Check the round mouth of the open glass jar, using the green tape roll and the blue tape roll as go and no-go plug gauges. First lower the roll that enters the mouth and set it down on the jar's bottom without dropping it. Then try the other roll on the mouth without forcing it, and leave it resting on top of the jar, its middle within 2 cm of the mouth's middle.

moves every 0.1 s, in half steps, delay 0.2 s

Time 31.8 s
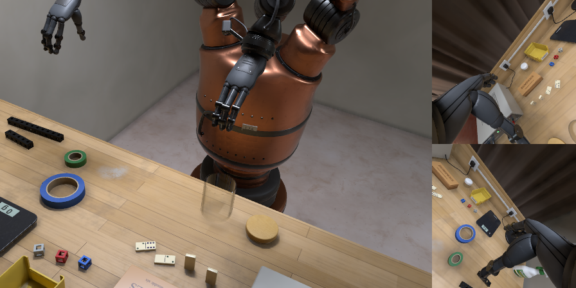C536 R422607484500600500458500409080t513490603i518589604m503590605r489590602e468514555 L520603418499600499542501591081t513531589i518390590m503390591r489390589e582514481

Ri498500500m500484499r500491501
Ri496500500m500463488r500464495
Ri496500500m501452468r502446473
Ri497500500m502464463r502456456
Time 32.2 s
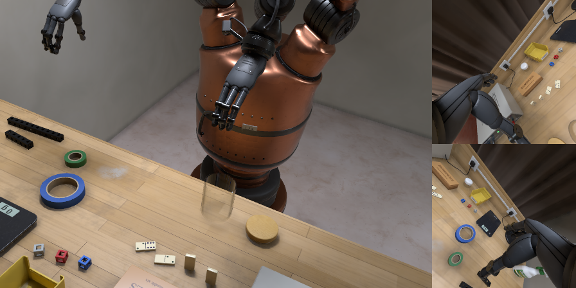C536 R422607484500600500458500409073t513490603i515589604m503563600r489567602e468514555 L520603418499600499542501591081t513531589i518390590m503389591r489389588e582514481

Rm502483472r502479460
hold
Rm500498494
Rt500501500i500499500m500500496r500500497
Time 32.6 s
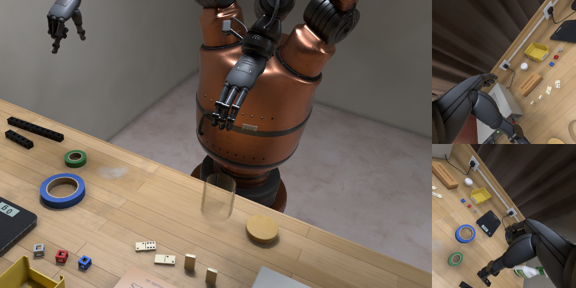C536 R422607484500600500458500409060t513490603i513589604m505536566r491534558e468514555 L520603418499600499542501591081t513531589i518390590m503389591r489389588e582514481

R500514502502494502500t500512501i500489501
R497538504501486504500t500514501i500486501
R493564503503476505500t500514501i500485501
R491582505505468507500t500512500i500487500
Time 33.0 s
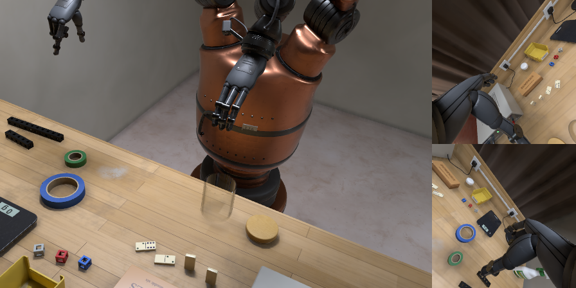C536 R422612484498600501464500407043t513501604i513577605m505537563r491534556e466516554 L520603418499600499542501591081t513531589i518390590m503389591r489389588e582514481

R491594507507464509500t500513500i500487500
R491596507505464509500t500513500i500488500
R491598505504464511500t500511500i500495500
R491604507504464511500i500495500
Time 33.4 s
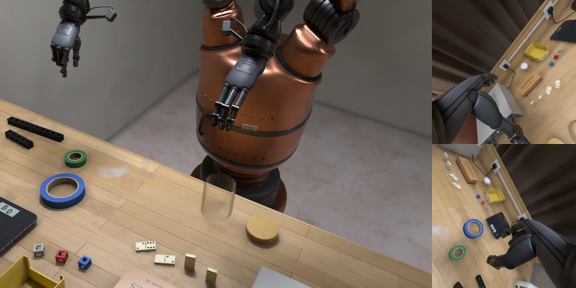C536 R419630485492600504487503401024t513514605i513563605m505537563r491534556e450528554 L520603418499600499542501591081t513531589i518390590m503389591r489389588e582514481

R493608507507464509500t500503499i500493499m500500499
R493610507505468507500t501515496i502480495m500500498r500500498
R493606505505472507500t500506499i500494499m500500499r500500499
R493604507503476507500t500498501i499505501m500500501r500500501
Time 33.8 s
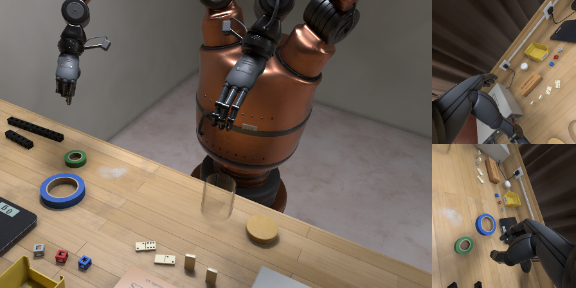C536 R417653486484599505512507401010t513522604i514553604m505537562r491534555e437547554 L520603418499600499542501591081t513531589i518390590m503389591r489389588e582514481

R495600505503480507500r500500501
R495600505503484505500
R495584503501490504500
R497568504
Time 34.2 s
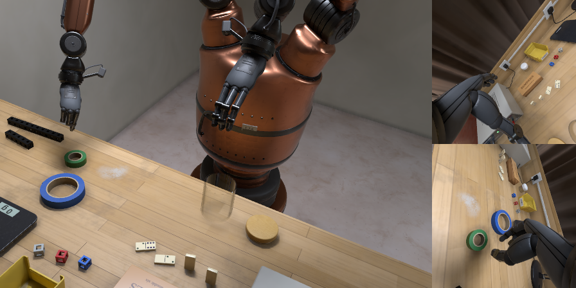C536 R416675488480598504527510404013t513521605i513557605m505537562r491534555e429566552 L520603418499600499542501591081t513531589i518390590m503389591r489389588e582514481

R499542504
R500516502500500500500
hold
hold
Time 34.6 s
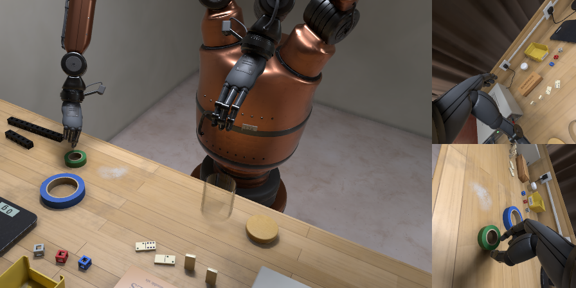C536 R415685488479598504529510405014t513520605i513558605m505537563r491534555e428575552 L520603418499600499542501591081t513531589i518390590m503389591r489389588e582514481

hold
hold
R502516500
R502532502
R502538502
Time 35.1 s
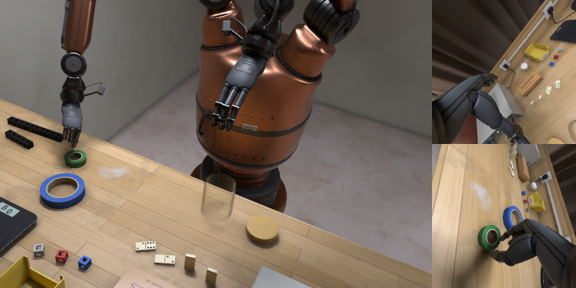C536 R415686488479598504529510405014t513520605i513558605m505537563r491534555e428576551 L520603418499600499542501591081t513531589i518390590m503389591r489389588e582514481

R500534500
R500530500
R500526500
R500514500
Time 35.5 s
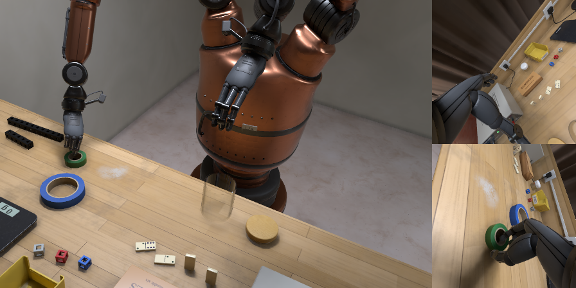C536 R415694488479598504529510405014t513520605i513558605m505537563r491534555e427583551 L520603418499600499542501591081t513531589i518390590m503389591r489389588e582514481

hold
hold
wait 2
Rt500506500i500496500 Lt499497503i500507505m500505504r500505504
Lt499496504
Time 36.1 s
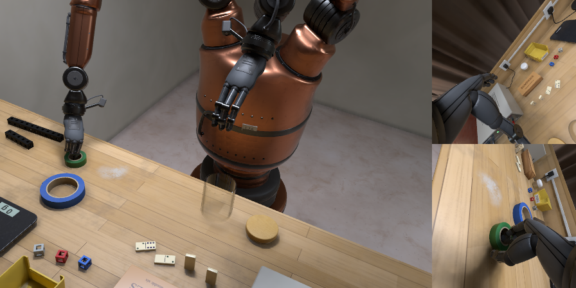C536 R415696488479598504529510405014t513520605i513558605m505537563r491534555e427585551 L520603418499600499542501591081t513531589i518390590m503389591r489389588e582514481

Rt500506500i500495500 Lt500496504i500507505m500505504r500505504
Rt499505500i500495500 Lt500497503i500505504m500505504r500505504
Rt499505500i500495500 Li500503502m500504504r500505504
Rt500505500i501495500 Lt500498502m500503503
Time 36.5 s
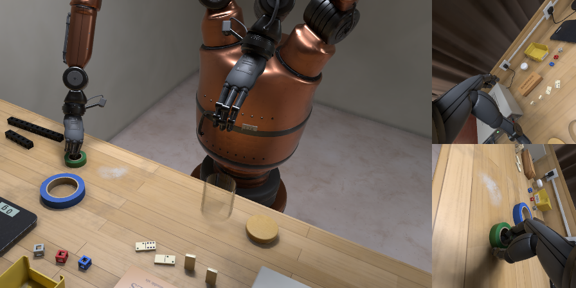C536 R415696488479598504529510405004t513527605i513552605m505537563r491534555e427585551 L520603418499600499542501591081t513527593i518398596m503396596r489396593e582514481

Rt500501500i500499500 Lt500498501
Rt501505498i501495498m500500499 Lt500498501m500501500
Rt501510496i501491496m500500497r500500498 Lt500498501i500502501m500502500
Rt501512496i502489496 Lt500499500i500500501m500501500
Rm500500497r500500497
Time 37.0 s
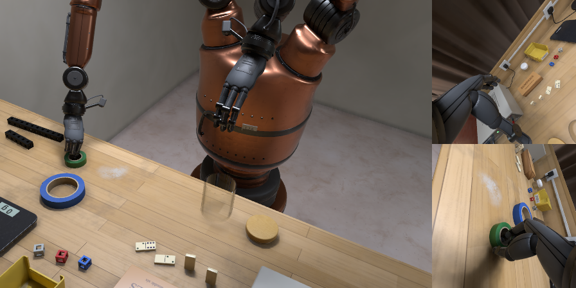C536 R415696488479598504529510405002t513529605i513551605m505537562r491534555e427585551 L520603418499600499542501591081t513524595i518399597m503398598r489398595e582514481

Rm500500497 Lt500496502i500503501m500501500
R502496500r500500498 L502500500t501500500i500500499m500499500
R500472500m500500497r500500498 L508508501503500505500i500499499
R500444500 L514518500506500511500m500499500
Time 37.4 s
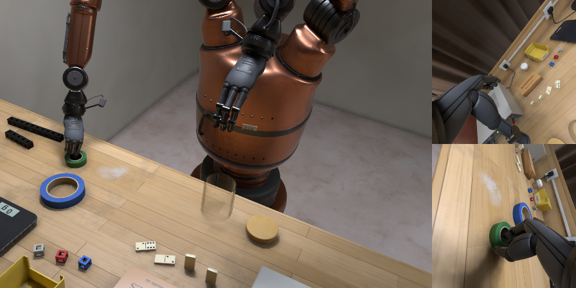C536 R415696488479598504529510405001t513530604i514550605m505537558r491534552e427585551 L520603418499600499542501591081t512521597i517401598m503399598r489398595e582514481

R502420500m500500497r500500498 L524530500507500516500t500501500
R506406499 L528536501509502520500
R515402495502498500500m500500498r500501498 L532542502512502522500
R528408489 L534546502514502525500e479504494
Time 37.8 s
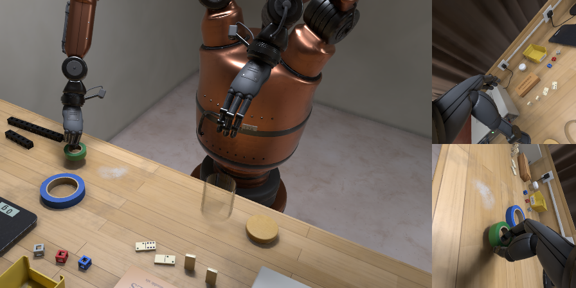C536 R415683488479598504529510405001t512530604i514550605m506537555r491534550e428570552 L523608418491600504542500591081t512522596i518399597m503398598r489398595e584515479

R548418482504500501500 L534546502512502524500
R563430476506502501500t502510496m500501499r500501498 L530542503510502524500
R576448471506502501500 L533544500512500524500
R585466466506500501500 L535546498512500524500
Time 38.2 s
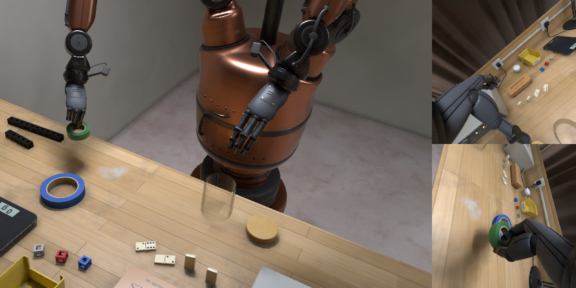C536 R423664485478597506529512405001t512530604i514550605m506537554r491535549e435551546 L529618419474596513544500590081t512523596i518399597m503398598r489398595e580517476

R589484465508500501500 L535546500512502524500
R591494465508500501500e542470422 L532544502512502522500
R593498466508500503500e544480424 L530544501512502522500
R593500466508500503500e548484421 L530546501512502524500
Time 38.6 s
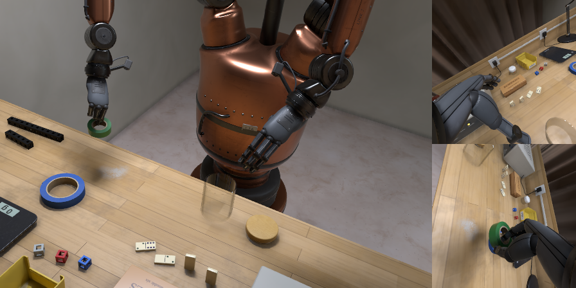C536 R441658478477597511528517406001t512530604i514551605m506538553r491535547e444542531 L536627419458588522545499589081t512523596i518399597m503398598r489398595e582524466

R593500466508500503500 L532546502512500524500
R594500464508500501500 L535546500512500524500
R591500465506502501500 L532546502512502524500
R591500465506502503500 L530546501512502524500
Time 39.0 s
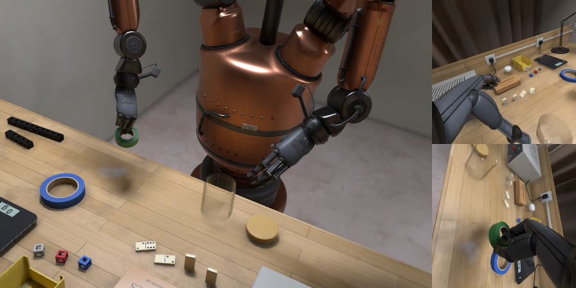C536 R461658470475595516528523407001t512530604i514551605m506538553r491535547e456538515 L542637420443577530546499589081t512523596i518399597m503398598r489398595e586535455

R593500466508500503500 L530546501512502522500
R594500464508500503500 L532546502512500522500
R594500464506500503500 L532546502512500524500e524578466
R592500463506500503500e599498454 L532546504512502524500
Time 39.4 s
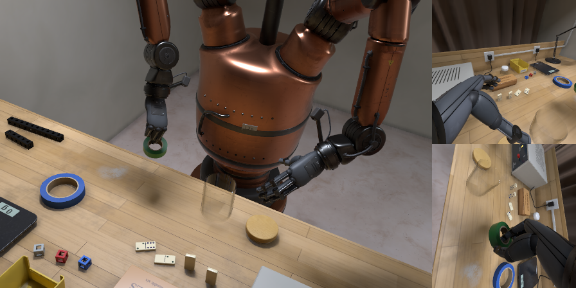C536 R484658462473594522526529408001t512530604i514551605m506538553r491535547e474537500 L549648420430561538547499588081t512523596i518399597m503398598r489398595e592550446

R591500465508500501500 L532548504512502524500
R589500467506500501500t502509497i501489496r500501500 L530544501512502522500
R580500469506500503500 L526536503511500518500
R565502475506502503500 L518528503508500514500
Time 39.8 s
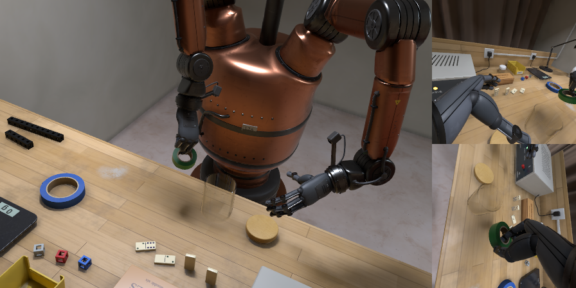C536 R503659454472593526526533409001t513530604i513551605m506538553r491536547e497536491 L556657421422544544549500587081t512523596i518399597m503398598r489398595e598567441

R559500478 L514524502504500511500
R554500479502500500500e668528517 L514522500504500511500
R548498480502500502500e654538525 L512518500504500511500
R533494485e590526522 L508512501503500507500
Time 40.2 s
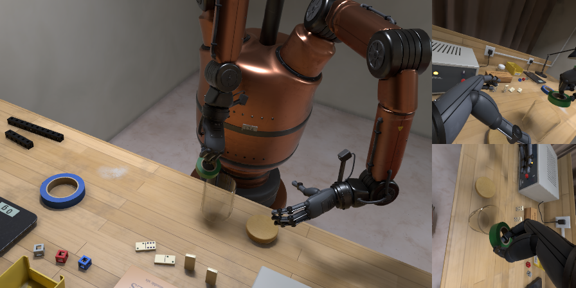C536 R515659450472591529525536410001t513530604i513550605m506538553r491536547e530540492 L559662421418535546549500587081t512523596i518399597m503398598r489398595e602577440

Re527510509
hold
hold
R502520502502500500500 L488510508
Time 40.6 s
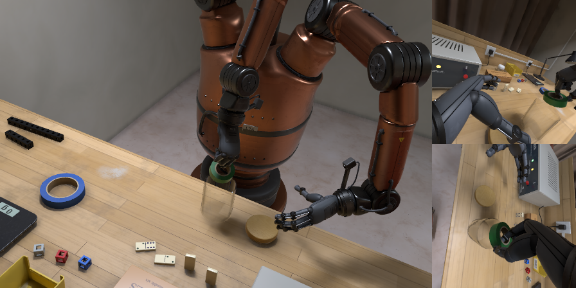C536 R521659447471591529525537410001t513530604i513550605m506538553r491536547e542543495 L560664421417531547549500587081t512523596i518399597m503398598r489398595e603581440

R504542503 L475520516
R500550502 L459530523
R498548502 L453534526
R500544500500500498500 L450536530
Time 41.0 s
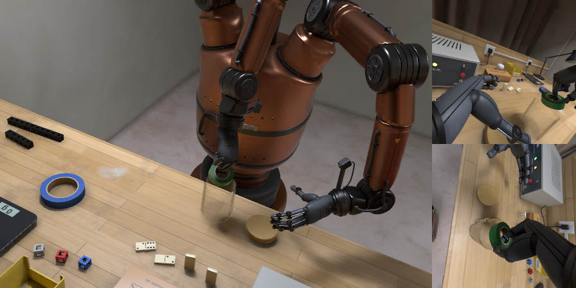C536 R521665448470591530524538411001t513530604i513550605m506538553r491536547e537547490 L557667423417531547549500587081t512523596i518399597m503398598r489398595e601583439

R502542498 L450536530
R502540498 L452534528
R502540498 L455534527
R500540500 L455530527502500500500
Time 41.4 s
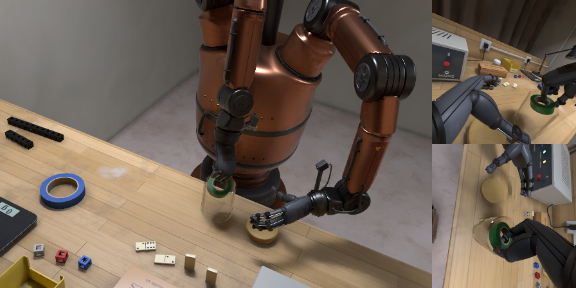C536 R521674448471591531525538411001t513530604i513550605m506538553r491536547e522552483 L546675429417531547549500587081t512523596i518399597m503398598r489398595e596590439

R500538498 L457526525
R500536498 L461520524
R500532500 L464518522
R500528500 L466516520
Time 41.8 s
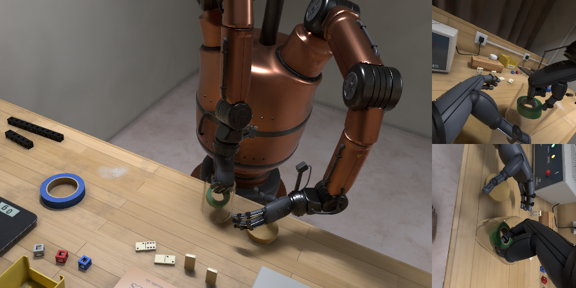C536 R521683447471591531524538411001t513530604i513550605m506538553r491536547e518560479 L537681435417530547549500587081t512523596i518399597m503398598r489398595e592595439

R500524500 L468514519
R502522502 L471512517
R499528504 L471512515
R497530504 L473510514
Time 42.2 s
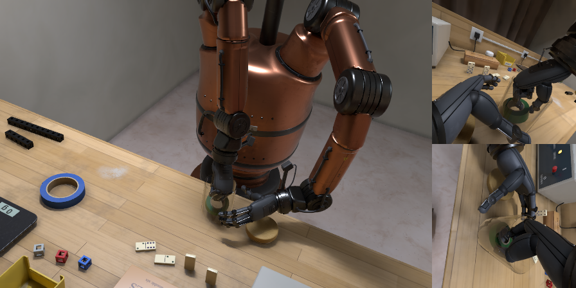C536 R521688447471591529525537410001t512531604i513551605m506538553r491536547e515564477 L529685440417530547549500587081t512523596i518399597m503398598r489398595e588599440

R499528504 L475510514e477508502
R499526504 L477508514e479508502
R499526504 L480506511
R497520504 L487504506
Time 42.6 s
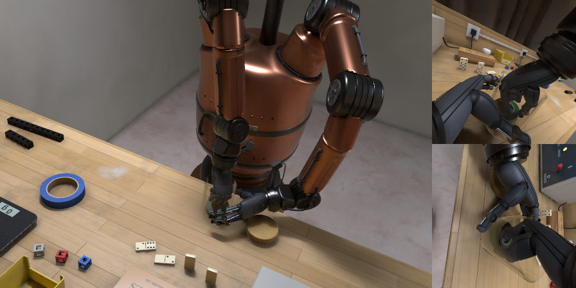C536 R521692447471591529525536410002t512530604i513550605m506538553r491536547e513569476 L524687442417530547549500587081t512523596i518399597m503398598r489398595e584601440

hold
hold
hold
R499508506t503512496
